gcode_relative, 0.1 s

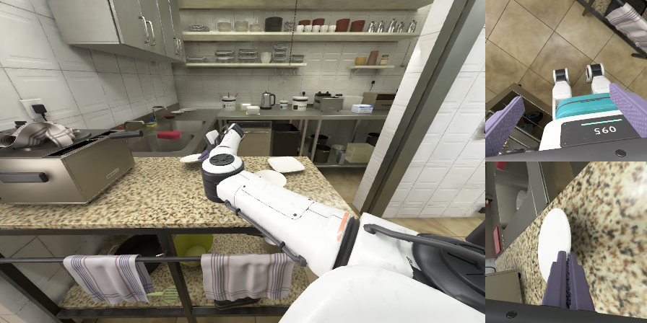R 765 -426 65, 77 14 -62, -61 -11 -79, 2. L 271 70 341, 0 0 -100, 0 -100 0, 128. Camera 134 -65 409, 62 -63 -46, -71 -70 0

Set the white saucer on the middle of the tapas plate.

T1 G91 G1 X0.0 Y0.0 Z0.0 A0.0 B0.0 C0.0 S0.0
